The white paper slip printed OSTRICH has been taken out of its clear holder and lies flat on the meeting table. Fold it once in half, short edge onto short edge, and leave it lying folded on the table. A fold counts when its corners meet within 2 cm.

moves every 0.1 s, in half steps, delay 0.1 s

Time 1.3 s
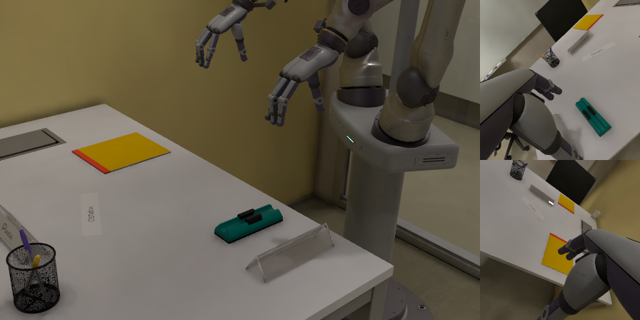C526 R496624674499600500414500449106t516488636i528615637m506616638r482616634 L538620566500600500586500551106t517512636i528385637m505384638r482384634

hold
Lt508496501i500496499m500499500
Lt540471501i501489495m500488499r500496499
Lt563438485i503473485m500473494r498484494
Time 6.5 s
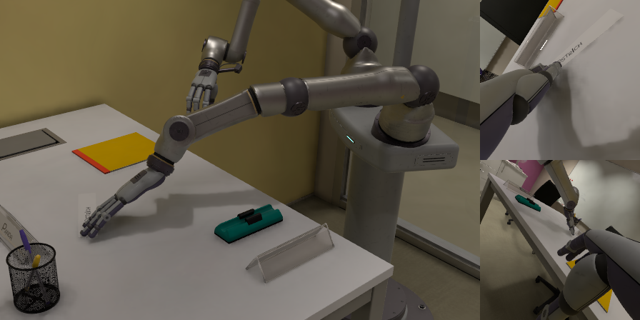C526 R481674692492593463481463409105t517490636i528612638m505613638r483613634 L450693557509598482591500542036t561386582i534340602m505328609r478340606

L538508534501506494500
L563508551501510494500i500503504m500503504
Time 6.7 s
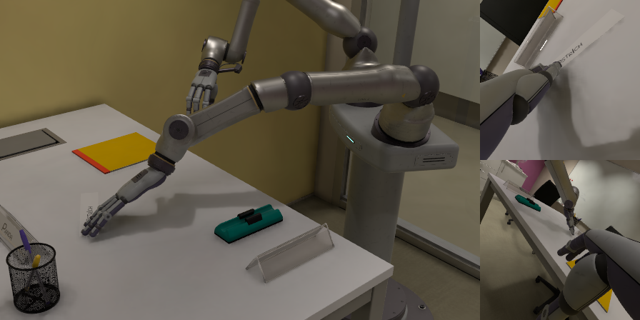C526 R481674692492593463481463409105t517490636i528612638m505613638r483613634 L451692559509598482591500541035t561386582i534340603m505328609r478340606

L580510561501512494500
L594510565504512493500i500503504m500504505
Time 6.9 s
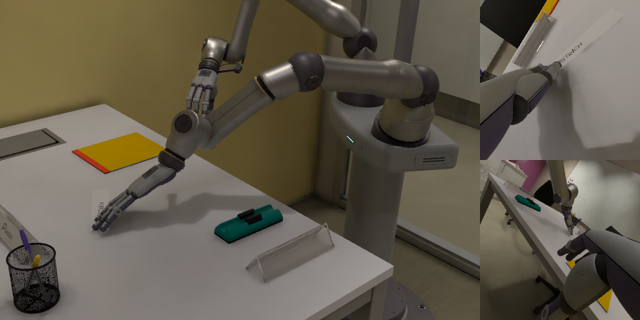C526 R481674692492593463481463409105t517490636i528612638m506613638r483613634 L457692564508598481593500538035t561386582i534340603m505328609r478340606

L598508562506512494500i499505506m500505505
L600508563505512496500
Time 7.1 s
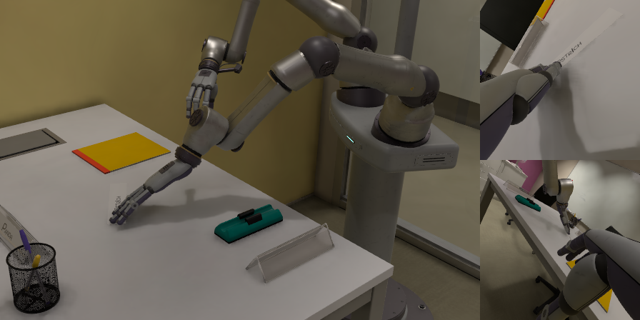C526 R481674692492593463481463409105t517490636i528612638m506613638r483613634 L466692571508598480594499534035t561386582i534340603m506329610r478340606

L598510562503512495500i499505506m500504504
L590510564504512493500i499505506
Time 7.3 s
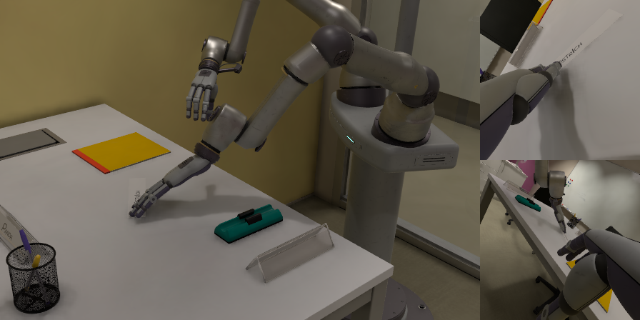C526 R481674692492593463481463409105t517490636i528612638m505613638r483613634 L476692577506598480596500530034t561386582i534341605m506330611r478340606

L584510570504514493500m500504504
L577510578502514492500
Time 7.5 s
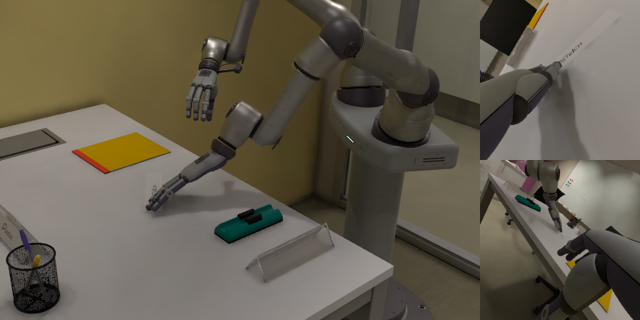C526 R481674692492593463481463409105t517490636i528612638m505613638r483613634 L485692584505598480597500525034t561386582i533341605m505331611r478340606

L570510586503516490500m500502503
L555508595503518490500
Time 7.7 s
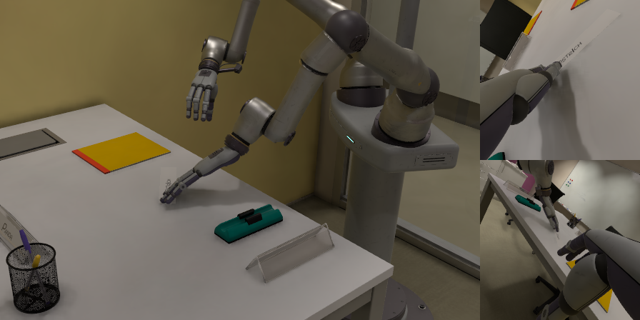C526 R481674692492593463481463409105t517490636i528612638m506613638r483613634 L492692592504598480598501521033t561386582i533341605m506331611r478340606

L540508602502520492500
L521510605501520491500
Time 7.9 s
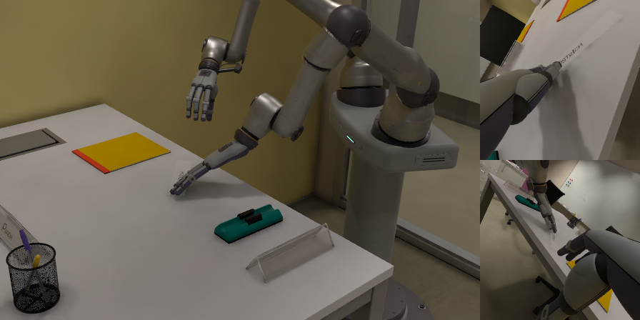C526 R481674692492593463481463409105t517490636i528612638m505613638r483613634 L497692602503598480599500514034t561386582i533341605m505330611r478340606

L504508604501520491500
L494508594501518491500
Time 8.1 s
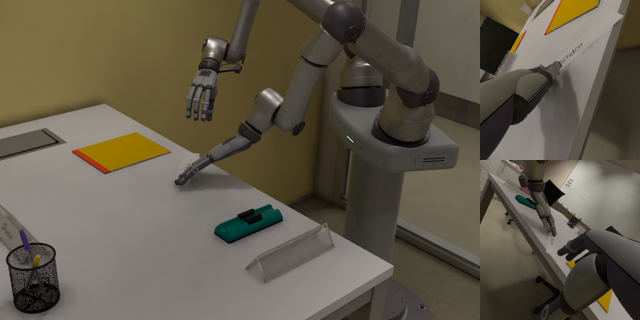C526 R481674692492593463481463409105t517490636i528612638m505613638r483613634 L498692613501598479600500508033t561386582i533342606m505331612r478340606

L491508571501514491500
L494508545502510492500m500502502
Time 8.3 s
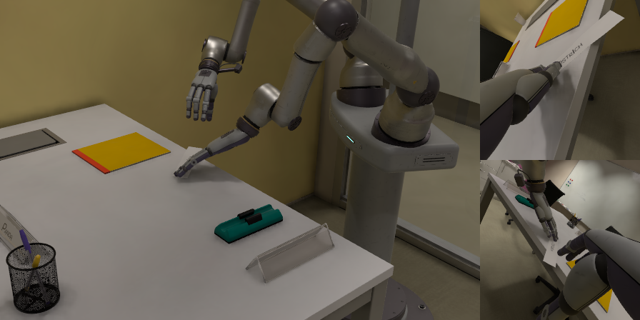C526 R481674692492593463481463409105t517490636i528612638m505613638r483613634 L496692622501598479600500503033t561386582i533342606m506331612r478340606

Li499504505
hold
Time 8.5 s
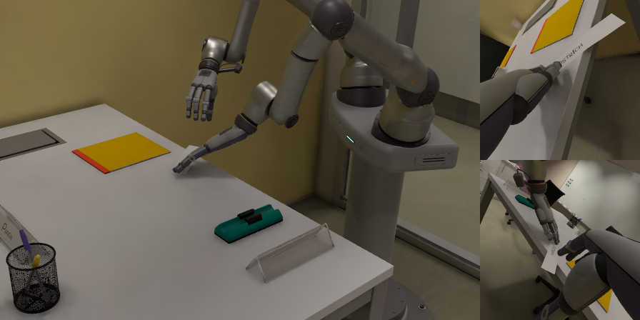C526 R481674692492593463481463409105t517490636i528612638m506613638r483613634 L495692625500598480600500500033t561386582i533342606m506331612r478340606

hold
R500506500498498499500t500501500i500501499
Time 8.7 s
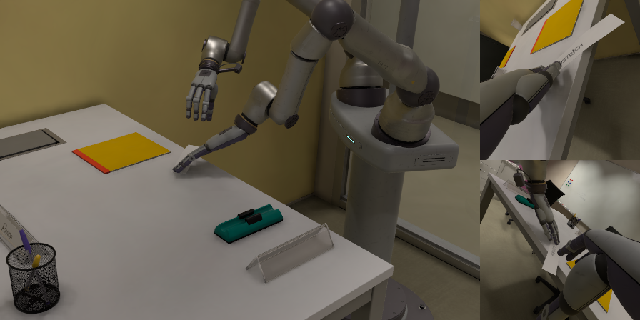C526 R481674692492593463481463409105t517490636i528612638m505613638r483613634 L495692626500598480600500500033t561386582i533342606m505331611r478340606

R494536506493494500500t500502501i500499500r500497500 Li500503504m500501502
R489570510485492503500t500508502i500498501m500498500r500495500
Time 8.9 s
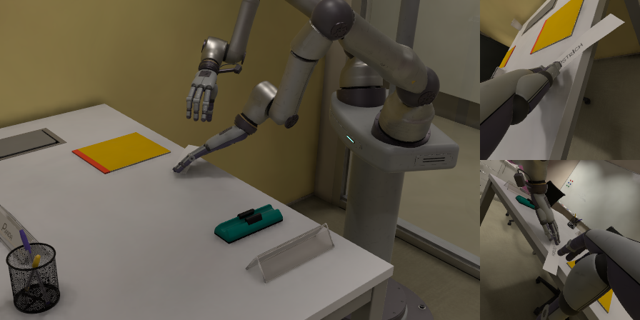C526 R481675692492593463482462409105t517491637i528612638m506613638r483613634 L495692626500598481600500500033t561386582i533342606m505331611r478340606

R491592507475496504500t500503500i500498500r500498500 Li499504504m500501501
R497594498470500503500t500504500i500496500m500495500r500495500 Li499506507m500503503
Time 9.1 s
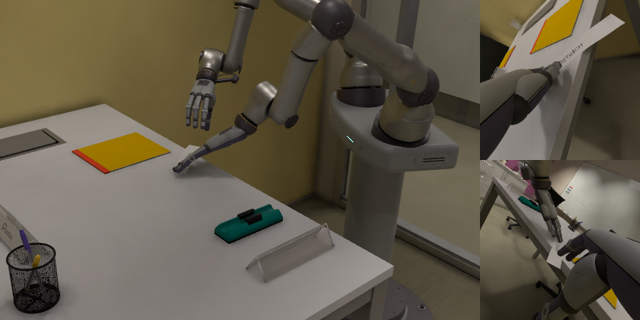C526 R480684693493589456486455412100t517495638i528610639m505612638r483609634 L495692626500598481600500500034t561386582i533341606m506330611r478340606

R499596490471500506500i500498499m500495500r500495500 Li499505505m500504504
R497592482473500507500t500503499i500496499m500495500 Li500503504m500503503
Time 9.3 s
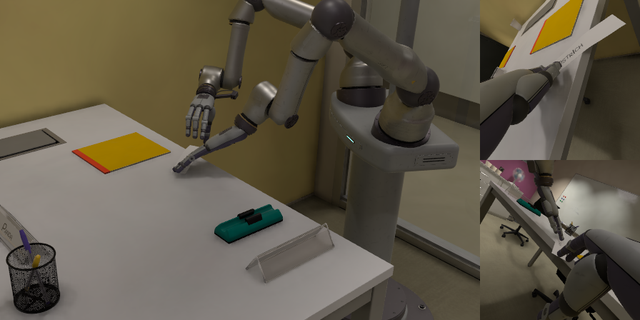C526 R480694692492584446486445418096t517497637i528608639m506609638r483607634 L495692626500598480600500500034t561386582i533341606m506330611r478340606

R496574467475500504500t500503499m500495500r500495500 Li500503503m500501501
R495550458477500503500t500504500i500495500m500495500r500495500
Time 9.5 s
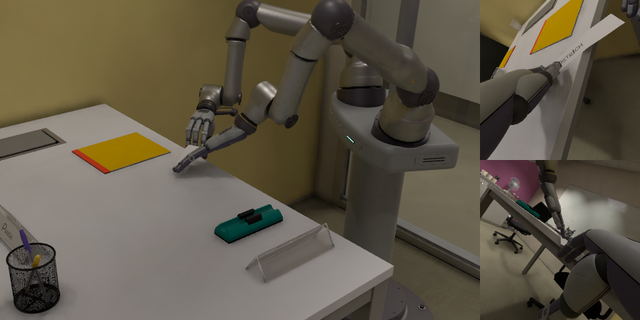C526 R479704689490577437488437424091t517499637i528606638m506606638r483605634 L495692626500598480600500500034t561386582i533341606m506330611r478340606

R493518456t500505500i500495500m500495500r500495500 Lm500501501
R491486460t500506500i500495500m500495500r500495500 Li500502502
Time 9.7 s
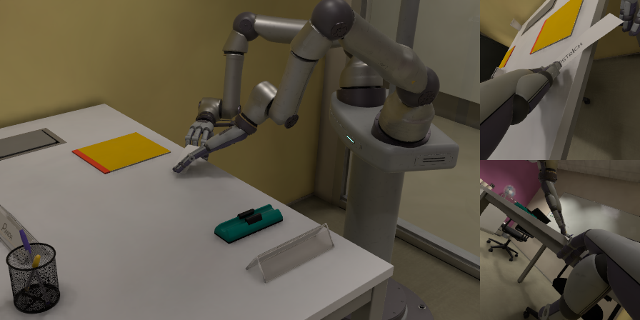C526 R479708684490572432488431429086t517501637i527604638m506603638r484601634 L495692626500598480600500500034t561386582i533341605m505330611r478340606

R493458468t500505500i500495500m500495500r500496500
R497442477t500505500i500495500m500495500r500495500 Li499503503
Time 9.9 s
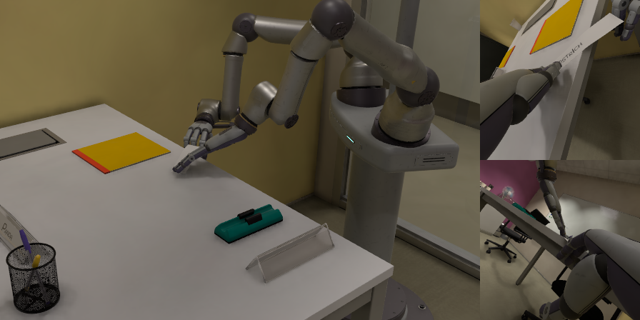C526 R478705680490572432488431429079t517505637i527600638m506600638r484598634 L495692626500598481600500500034t561386582i534341605m506330610r478340606

R498434480t500505500i500495500m500495500r500496500
R495434476503500499500t500505500i500495500m500495500r500495500 Li500503503
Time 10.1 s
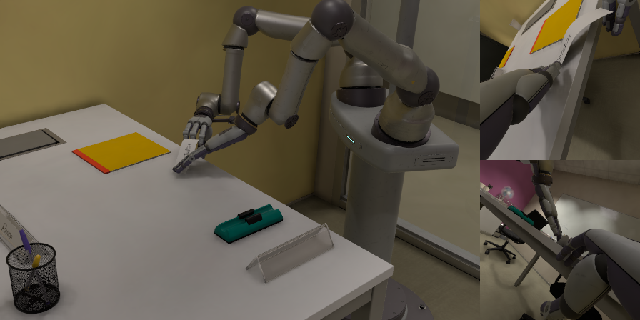C526 R477698678489572432488431429073t517507637i527597638m505597638r484595634 L495692626501598481600499500034t561386582i534340605m505330610r478340606

R494438471507500500500t500504500i500495500m500495500r500496500 Li499505504
R494440466508500498500t500504500i500495500m500495500r500495500
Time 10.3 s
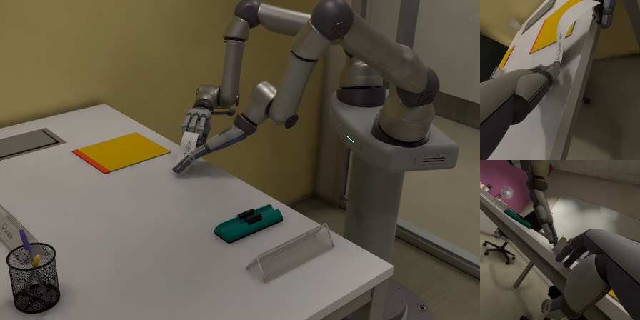C526 R477693676489573432488431428069t517510637i526595638m505595638r484593634 L495692626501598480600499500034t561386582i534341604m506330610r478340606

R495442465508500498500t500504500i500495500m500495500r500496500 Li499505505
R495440465510500499500t500504500i500495500m500495500r500495500 Lm500502503
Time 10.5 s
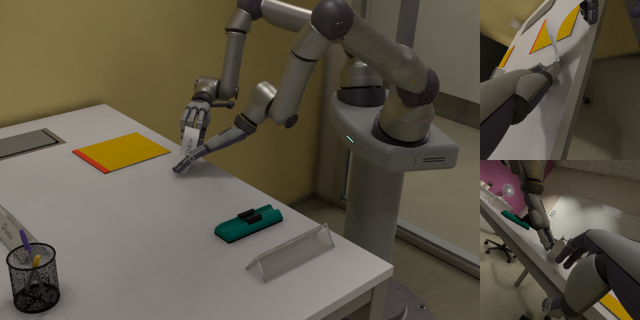C526 R476685671490576435488435425062t517512637i526591638m506591638r485590634 L495692626501598480600499500034t561386582i533342604m506330610r478340606

R494440464513500498500t500504500i500495500m500495500r500496500
R492442463515500497500t500504500i500495500m500495500r500495500 Li499505506
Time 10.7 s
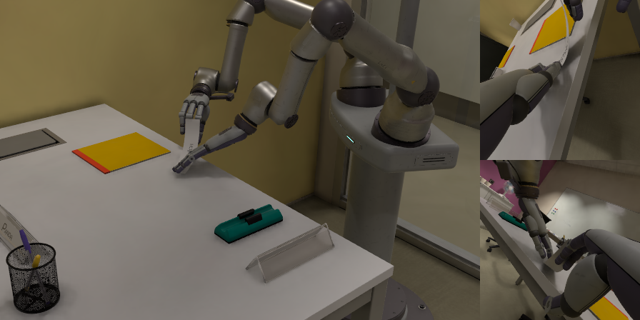C526 R476678668490578439487438423056t517515637i526588638m505588638r485587634 L495692626501598480600499500034t561386582i533342604m505329610r478340606

R492450458517500498500t500504500i500495500m500495500r500496500
R494456455518500497500t500504500i500495500m500495500r500495500 Li499505506m500502502
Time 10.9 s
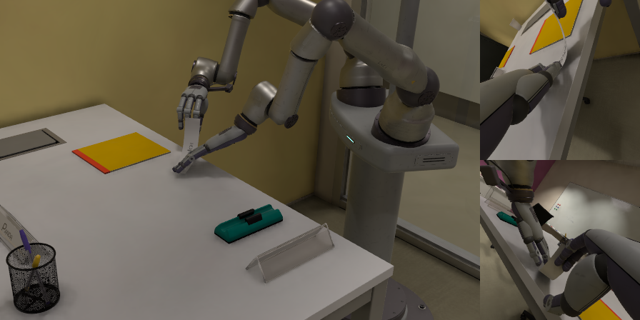C526 R475672664491582444487443419051t517517637i526585638m506584638r485584634 L495692626501598480600499500034t561386582i533342605m506330611r478340606

R493466452521500496500t500504500i500495500m500495500r500496500 Li499505507m500501501
R491472448523500497500t500504500i500495500m500495500r500495500 Li499504506m500502502
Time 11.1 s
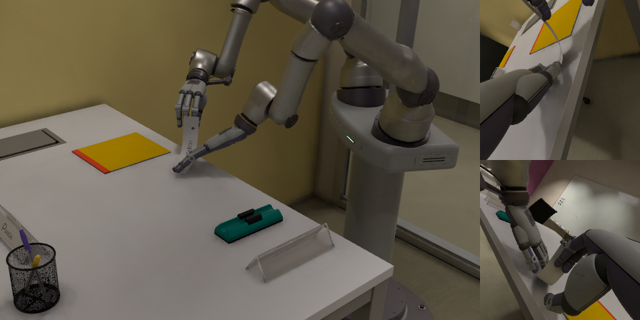C526 R474668659492586450486449415045t517519637i525582638m505581638r485582634 L495692626500598480600499500034t561386582i533342605m505330611r478340606

R492482447521500496500t500504500i500495500m500496500r500496500 Li499505507
R492490447521500496500t500504500i500495500m500495500r500495500 Li499504505
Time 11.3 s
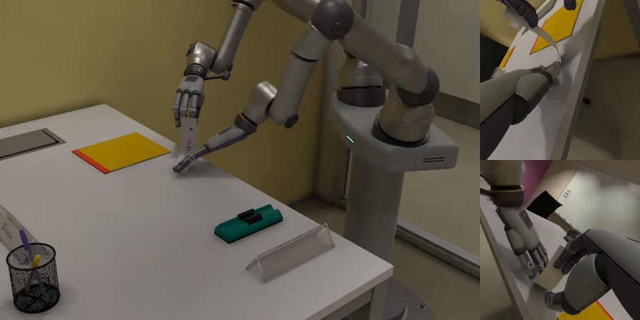C526 R473665653494590458485457411040t517522637i525579638m506578638r486579634 L495692626500598481600500500034t561386582i533341606m505330611r478340606

R491500448520500498500t500504500i500495500m500496500r500496500 Li499503504
R492506451518500497500t500504500i500495500m500495500r500495500
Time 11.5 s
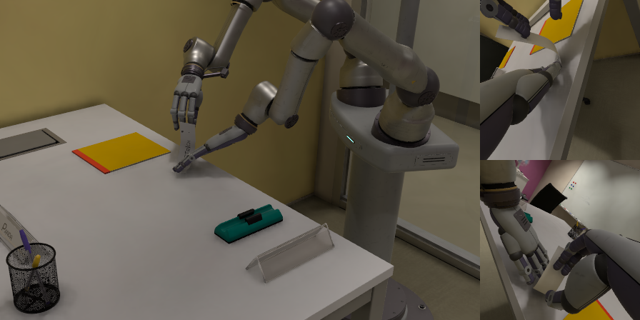C526 R473665648495594465485465408035t517524637i525575638m506575638r486576634 L495692626500598481600500500033t561386582i533342606m505330611r478340606

R493514456518500497500t500504500i500496500m500496500r500496500
R494516459515500497500t500504500i500497500 L503506502i500503503
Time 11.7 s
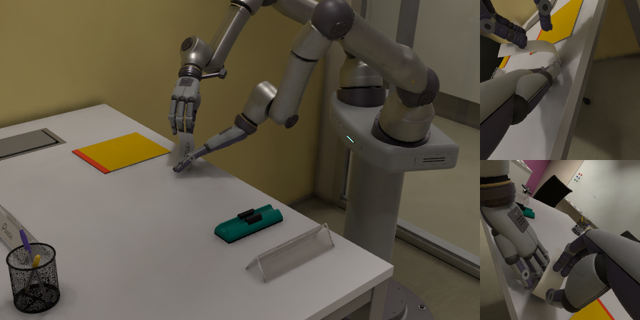C526 R472666643496596472484472405029t517526637i524572638m505572638r486573634 L495692626500598481600500500033t561386582i533342606m506330611r478340606

R495518469515500497500t499505500 L503496502m500501501
R496520479514500496500t500502500i500499500m500499500r500498500 L505486503i500502502
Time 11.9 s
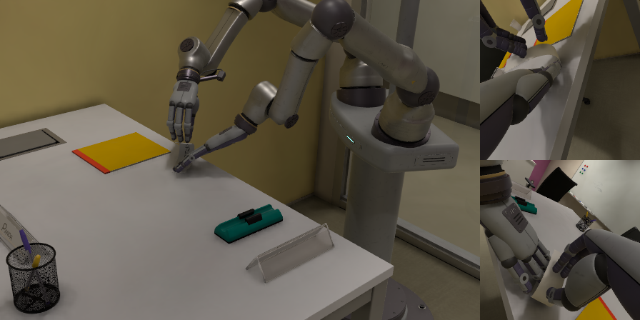C526 R471668639497597478484478404025t517529637i524571638m506571638r486571634 L495692626500598481600499500033t561386582i533342606m506331611r478340606

R497520489508500498500t500506498i500495499m500497499r501493500 L520482502i500501501
R500518493505500499500t500502500i500500499m500500499r500500499 L533482499i500499498m500499499
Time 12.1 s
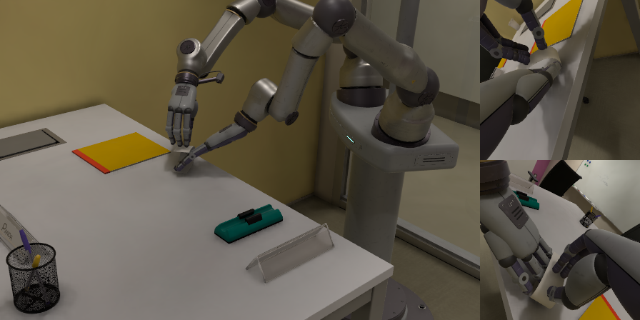C526 R471670638497598482484482403023t517531637i524570638m506570638r486571634 L496690626502598481600498499032t561386582i533343608m505331612r478340606

R500514496i500501500m500501500r500502500 L545478499498500499500i500498497
R499514497 L550470497
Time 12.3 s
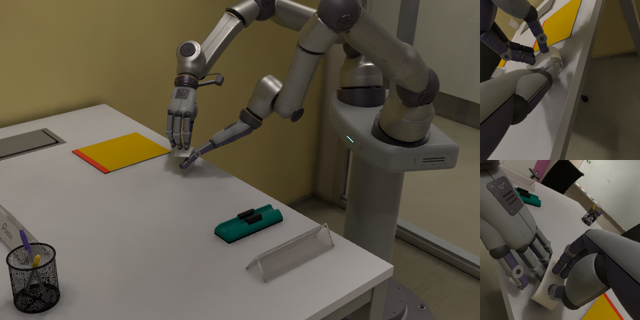C526 R471672637498599485484485403019t517533636i524568637m505569637r487568633 L501688626503598480600497499033t561386582i533343607m505331612r478340606

R500512500r500500501 L541462501
R500512500t500505499i500498500m500499500r500495500 L523460500
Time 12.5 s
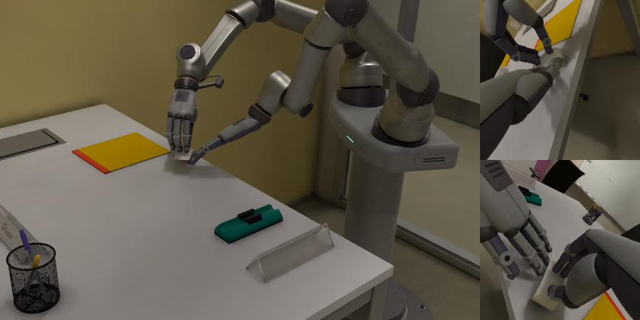C526 R471674637498599485484484403021t517533637i524570638m505570638r486571634 L506684626503598480600497499034t561386582i533342606m506330611r478340606

R500508500t500506498i500497499m500498499 L509472501
Rt500504499m500498500
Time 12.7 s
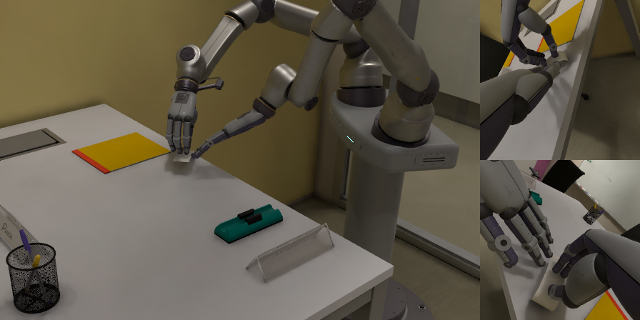C526 R471675637498599485484484403018t517535636i524569638m505570637r487568634 L508680626502598480600497499034t561386582i533341605m505330611r478340606

Rt500501500i500499500r500498500
Rt500499501i500501501 L500500500
Rt500498501
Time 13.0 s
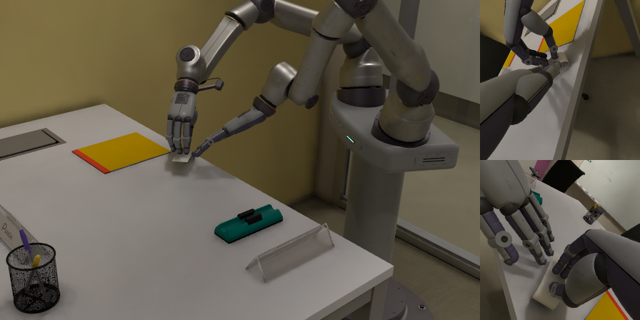C526 R471675637498599485484484403015t517537636i524568638m506568638r487565634 L508679626503598480600497499034t561386582i533341605m505330611r478340606

R501500503r500499500
R502500508i500499500r500498500
R503500511m500499500
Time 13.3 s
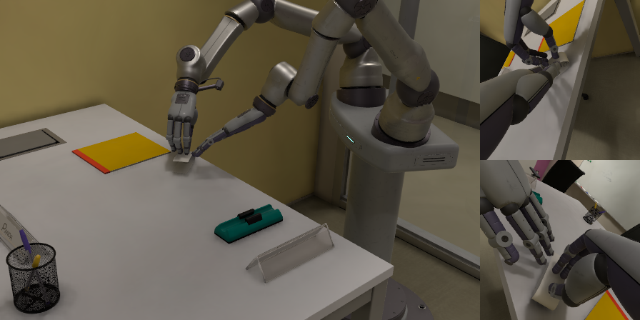C526 R471675637498599484484484403016t517536636i524568638m506568638r487564634 L508679626503598480600497499034t561386582i533341605m506330611r478340606

R501500510
R501500510
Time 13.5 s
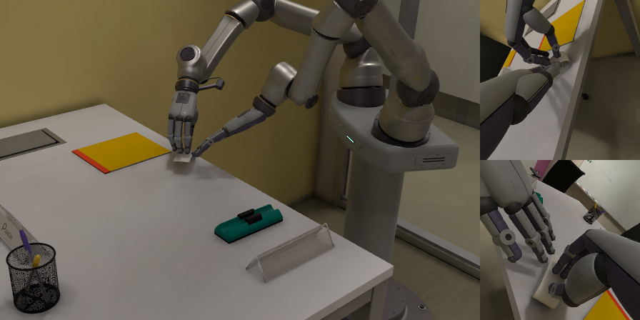C526 R471675638498599484484484403015t517536637i524568638m506568638r487563634 L508679626503598480600497499034t561386582i533341605m505330611r478340606

R502500508
hold
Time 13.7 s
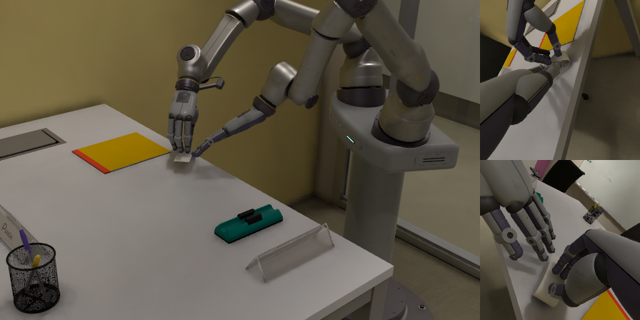C526 R471675639498599484484484403015t517536637i524567638m505568638r487563634 L508679626503598480600497499034t561386582i533341605m506330611r478340606

hold
R497508501 L499506495
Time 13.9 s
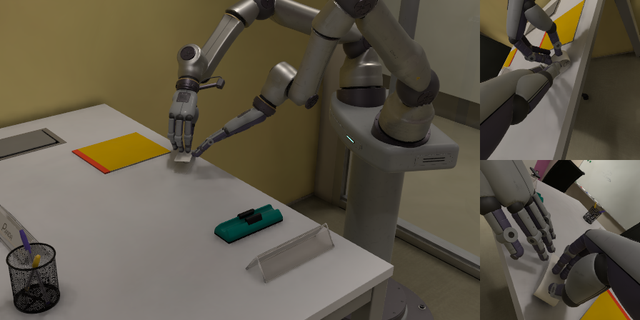C526 R471675640498599484484484403015t517536637i524567638m506568638r487563634 L508679626503598480600497499034t561386582i533341605m505330611r478340606

R497516501 L494512487
R497522501 L486512476
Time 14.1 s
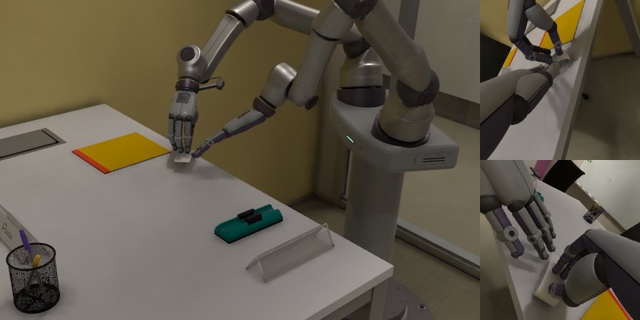C526 R471675640498599484484484403015t517536637i524567638m505568638r487563634 L508680625503598480600497499034t561386582i533341605m505330611r478340606

R497524501 L479508464
R498524499 L471512467
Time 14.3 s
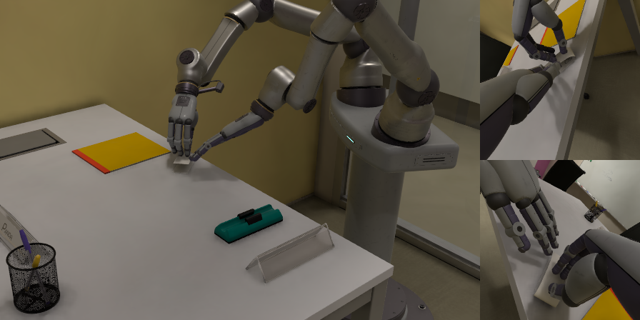C526 R471678640498599485484484403015t517536637i524567638m506568638r487563634 L506681622503598480600497499034t561386582i533341605m506330611r478340606

R500520500 L467520474
R500514500 L466526487
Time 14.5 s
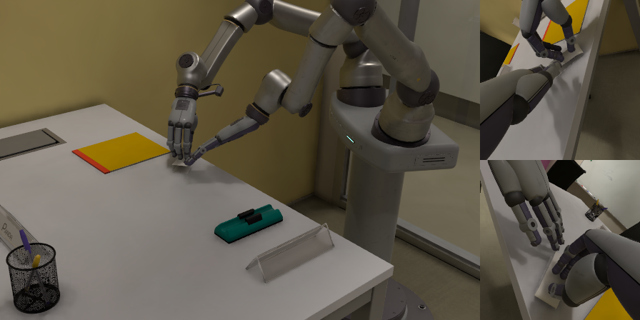C526 R471681640498599484484484403015t517536637i524567638m505568638r487563634 L503683619503598480600497499034t561386582i533341605m505330611r478340606

R500510500t500497500i500503500m500503500r499508500 L468528495
R500508500 L477530503
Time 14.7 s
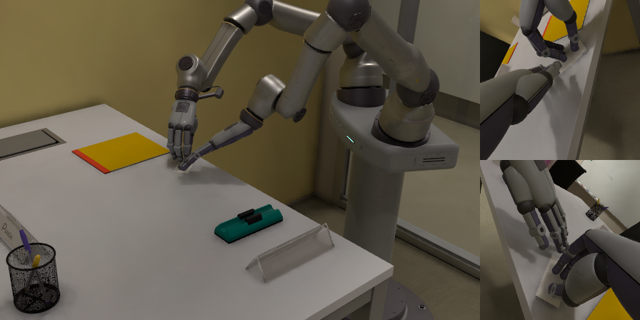C526 R471682640498599485484484403015t517536637i524567638m505568638r487563634 L499686617503598480600496499034t561386582i533341605m505330611r478340606

L486520504
R500502500
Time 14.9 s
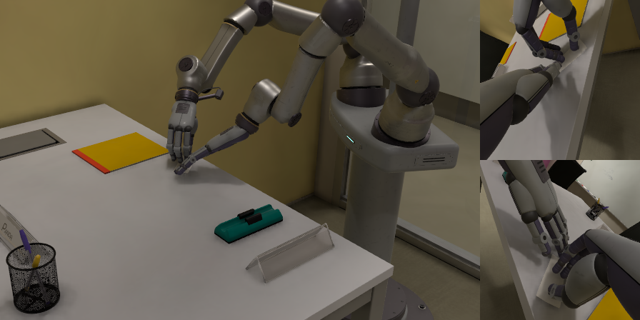C526 R471683640498599484484484403019t517534636i524570638m506570638r487570634 L497689618503598480600496499034t561386582i533341605m506330611r478340606

Rt500498501
R500500500 L500500500
R500502500t500497501 L498502499501498503500
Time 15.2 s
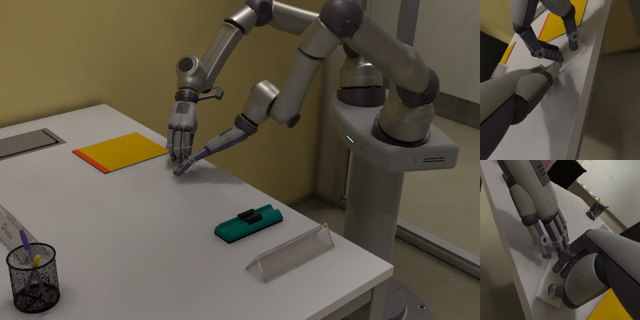C526 R471683640498599485484484403020t517534636i524570638m505570638r486571634 L497689618503598480600497499034t561386582i533341605m506330611r478340606

R501504498 L496506500501498505500
R501506498 L495512501501498505500
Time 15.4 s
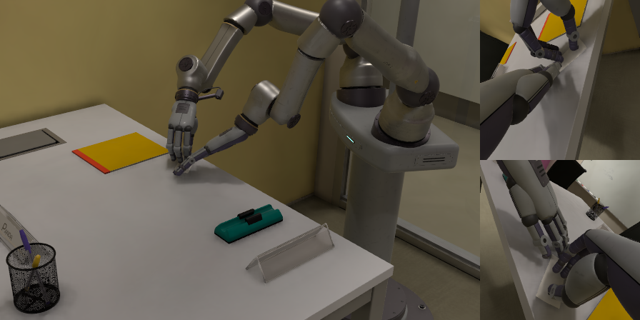C526 R471683640498599485484484403020t517534637i524570638m506570638r486571634 L496690618502598480600498500034t561386582i533341605m506330611r478340606

R500508500 L496520502
R500510500t499497500 L497516501
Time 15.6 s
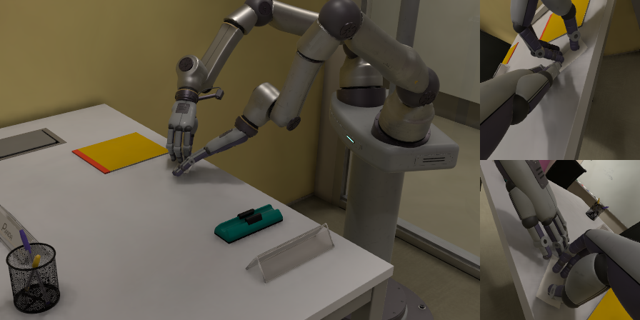C526 R471683640498599485484484403020t517534637i524570638m505570638r486571634 L496691618500598480600500500034t561386582i533341605m506330611r478340606

Rt499496501
hold
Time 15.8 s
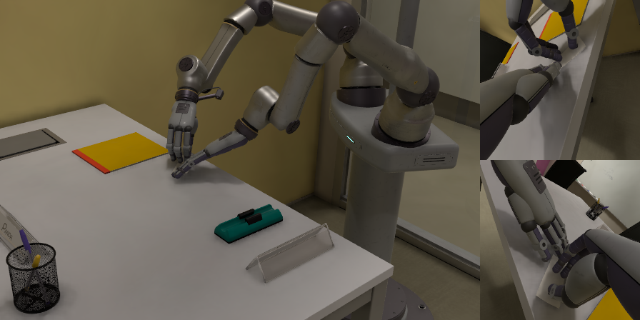C526 R471683640498599485484484403020t517534636i524570638m506570638r486571634 L495692618500598480600501501034t561386582i534340604m506330611r478340606

Li500501502
L502504501
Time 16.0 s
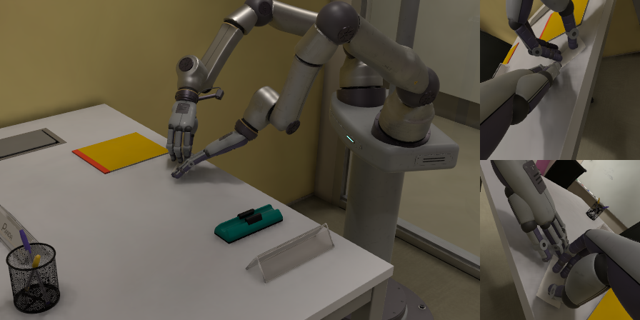C526 R471683640498599485484485403020t517534636i524570638m506570638r486571634 L495692618499598480600501500034t561386582i534340604m506330611r478340606

R499504502t499495501 L503504499497500498500i500502502
R496498507 L503506499492500498500
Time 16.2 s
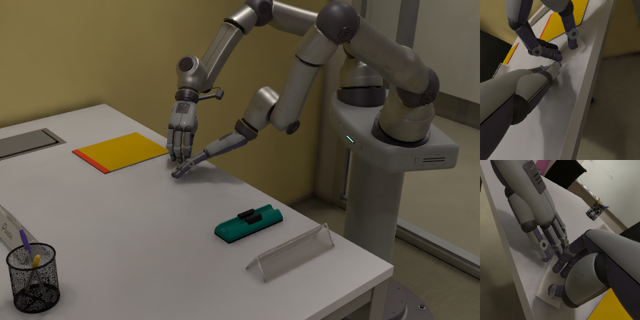C526 R471683640498599485484485403020t517534637i524570638m505570638r486571634 L495692618499598480600501500034t561386582i534340604m505330611r478340606

R492496514t500494501 L503506499493500496500
R489498519t500495501 Li500503504
